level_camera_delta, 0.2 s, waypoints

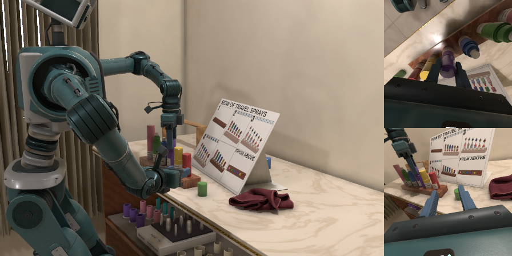R -40 387 1266, 46 8 89, 89 -1 -46, 45. L -75 375 1557, 1 100 -2, 24 1 97, 31. Base. Camera 497, 0 20 98, 100 0 0

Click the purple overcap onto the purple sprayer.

R500500500 L500509500500500500514
